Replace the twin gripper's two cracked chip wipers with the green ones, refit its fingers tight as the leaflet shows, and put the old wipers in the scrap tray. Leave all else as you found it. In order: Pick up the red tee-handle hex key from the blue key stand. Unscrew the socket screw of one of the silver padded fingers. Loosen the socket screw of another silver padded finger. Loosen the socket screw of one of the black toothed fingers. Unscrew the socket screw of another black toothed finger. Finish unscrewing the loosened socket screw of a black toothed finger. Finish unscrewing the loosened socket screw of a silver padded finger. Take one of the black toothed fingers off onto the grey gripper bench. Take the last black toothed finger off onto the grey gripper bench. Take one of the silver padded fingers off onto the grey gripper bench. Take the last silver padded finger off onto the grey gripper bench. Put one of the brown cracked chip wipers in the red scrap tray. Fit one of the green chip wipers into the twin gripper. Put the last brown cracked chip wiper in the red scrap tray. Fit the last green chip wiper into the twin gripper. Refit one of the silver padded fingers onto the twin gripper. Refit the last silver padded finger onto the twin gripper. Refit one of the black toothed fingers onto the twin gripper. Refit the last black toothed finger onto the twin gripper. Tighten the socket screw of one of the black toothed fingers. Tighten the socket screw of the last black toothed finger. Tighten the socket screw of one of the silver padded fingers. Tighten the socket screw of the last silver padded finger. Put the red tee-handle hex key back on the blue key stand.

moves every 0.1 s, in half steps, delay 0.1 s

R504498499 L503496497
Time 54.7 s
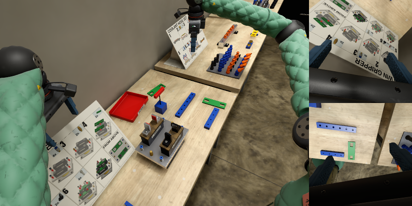C545 R536615457501600500523500597110e651611457 L418606331500600501479501402110e461599221

B500498495
B499493482
B498486465
R509500503 B498479451
B497474439
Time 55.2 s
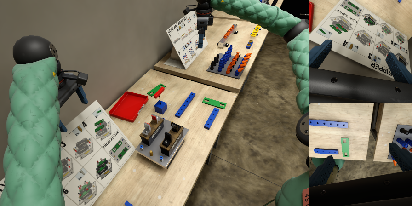C545 R551614466502600500530500595110e662612458 L424606349500600501472501404110e460599233

R508500499 L503498500 B497472433
B497473433
B497475439
B497479449
R499496493 B498485462
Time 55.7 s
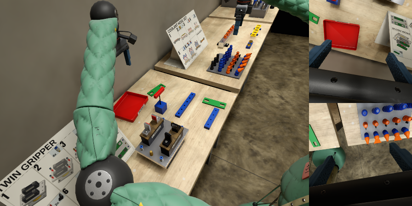C545 R604615490501600499551500586110e710611457 L454606404500600500451500413110e462599282

B499492480
hold
hold
hold
hold
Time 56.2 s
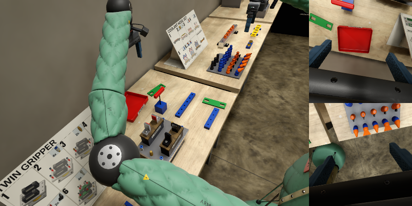C545 R616615493501600499555500584110e724610454 L462606415500600501447501415110e465599297

hold
hold
hold
hold
hold
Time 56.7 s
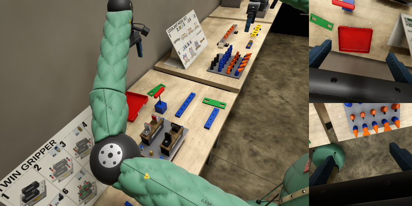C545 R616615493501600499555500584110e724611454 L463606415500600500447500415110e465599297

hold
L513516500e504502511
L525540503500498500500e503492504
L537562506500496500500e503480493
L547574509500496500500e507472494
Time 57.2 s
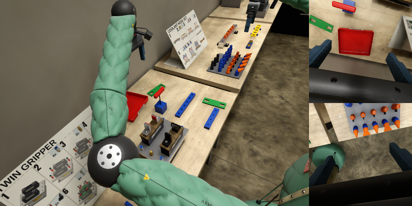C545 R616615493501600499555500584110e724611454 L466612416500600500448500415110e465598296

L551580509502496501500e503496504
L552582511503494499500e499524513
L551586509501494498500
L549582508500496500500
L549578508500496500500
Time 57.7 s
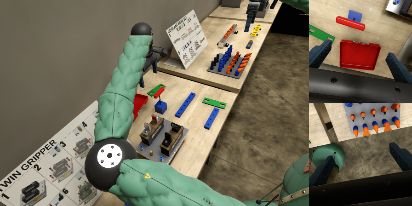C545 R616615493501600499555500584110e724611454 L479634419500600500452500413110e464598294

L548574511501496498500
L537562511
L525546507500498500500
L513522501
L505504498
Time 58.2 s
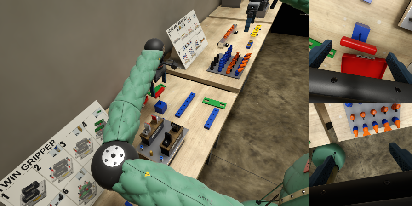C545 R616615493501600499555500584110e724611454 L488651422500600500454500411110e464606298

hold
hold
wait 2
L502496496
L503494495
hold
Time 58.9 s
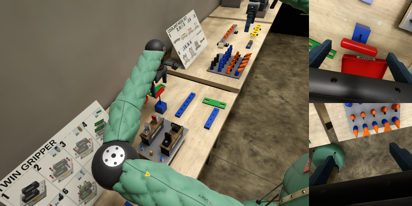C545 R616615493501600499555500584110e724611454 L489651422500600500454500411110e463607298

hold
hold
L493514501498508499500
L489532504496516500500
L489546504496514500500
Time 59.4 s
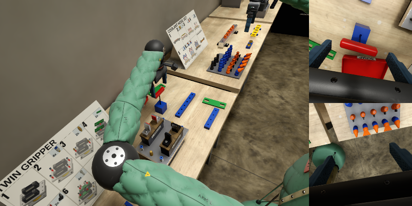C545 R616615493501600499555500584110e724611454 L488653422500600499451500413110e463607298

L495546502
L496542498500502500500
L500536496
L502520496
hold
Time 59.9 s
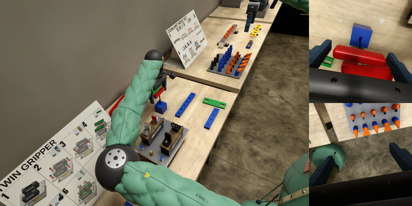C545 R616615493501600499555500584110e724611454 L486665423500600498446498416110e463614299

L501496498
L501496498500500500460
L500496496500500500460
L500496496500500500460
L501496498502500501463
hold
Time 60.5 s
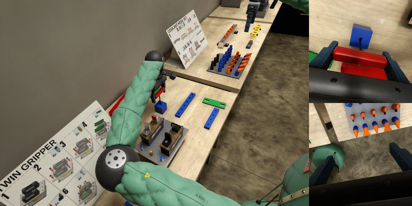C545 R616615493501600499555500584110e724611454 L486665423500600498446498416083e463614299

hold
hold
hold
L499474497
L499452497
L501436498
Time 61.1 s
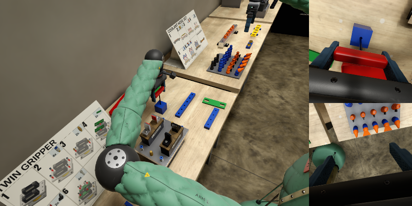C545 R616615493501600499555500584110e724611454 L486662423500600498446499416083e463614299

L503436499e514466513
L503436499504500502500e512470512
L500442500504500500500e508482506
L499464497
L499486497503500499500
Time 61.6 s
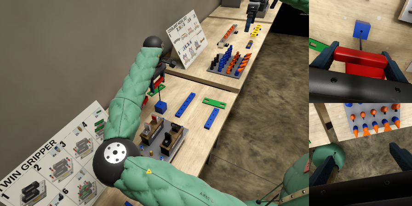C545 R616615493501600499555500584110e724611454 L486647424500600500446500416083e464605299

hold
hold
L502508492
L501520487
L499524488
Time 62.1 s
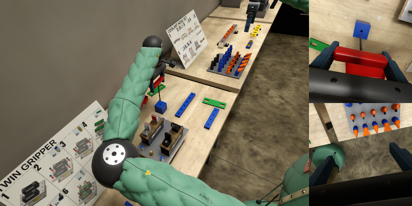C545 R616615493501600499555500584110e724611454 L487648423500600501446501416083e464605298

L497518492
L500514496
L502512496
L504510497
L502508496
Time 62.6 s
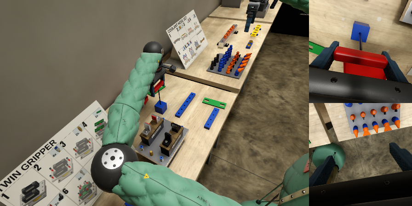C545 R616615493501600499555500584110e724611454 L486654422500600501446501416083e463608297

L501508498
L501508498
hold
hold
L500496496
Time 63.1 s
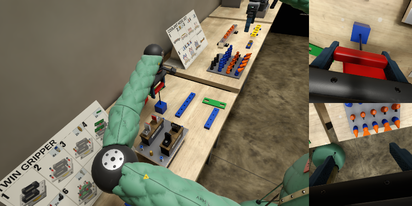C545 R616615493501600499555500584110e724611454 L486656422500600501446501416083e463610297

hold
hold
hold
L503512499
L503528499
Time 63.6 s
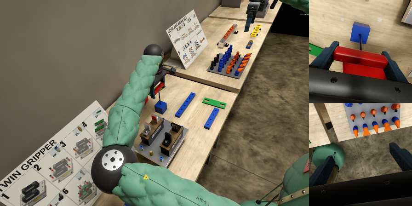C545 R616615493501600499555500584110e724611454 L486656422500600501446501416083e462610297

L504536497
L504534497
L504526497
L504514497498500499515
L502504496
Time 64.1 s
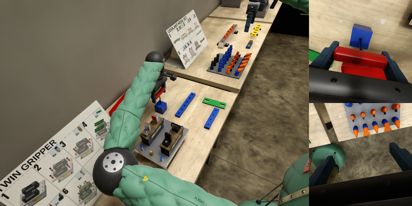C545 R616615493501600499555500584110e724611454 L487665422500600501446501416083e462614297

L502502496
hold
hold
L501496498
hold
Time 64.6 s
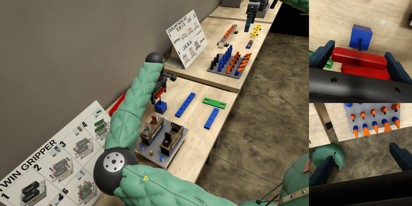C545 R616615493501600499555500584110e724611454 L487666422500600500446500416098e462615298

hold
hold
hold
L503492495502500501500
L503488493504500502462
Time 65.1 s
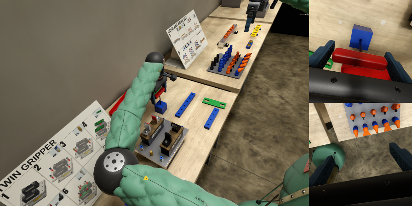C545 R616615493501600499555500584110e724611454 L487666422500600500446500416098e462615298

hold
hold
hold
hold
hold
L502476496
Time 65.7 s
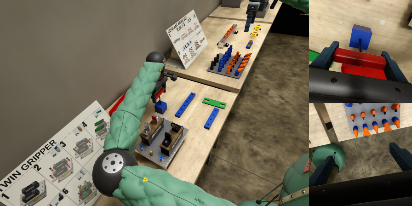C545 R616615493501600499555500584110e724611454 L487664422499600502446501416083e462614297

L502454496
L501440494
L501438494
L500438496498500499500
L502444496
